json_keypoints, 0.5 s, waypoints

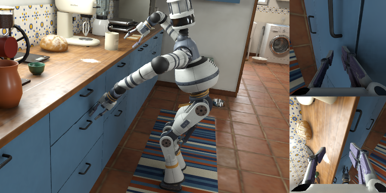R 415 -25 1021, 65 18 -74, -72 -19 -67, 70. L 472 451 666, 60 0 -80, 80 0 60, 25. Camera -55 1882 1363, 16 -92 -35, -97 -20 9
{"right": {"points": [337.5, -46.5, 1109.8, 447.7, -17.0, 1051.3, 383.1, -34.0, 990.6]}, "left": {"points": [400.2, 451.3, 762.0, 490.3, 451.2, 679.6, 454.0, 451.2, 652.4]}}

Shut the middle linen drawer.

{"right": {"points": [337.6, -46.8, 1109.8, 447.8, -17.2, 1051.3, 383.2, -34.2, 990.6]}, "left": {"points": [314.5, 450.9, 785.8, 422.5, 450.9, 717.1, 351.2, 450.4, 663.2]}}
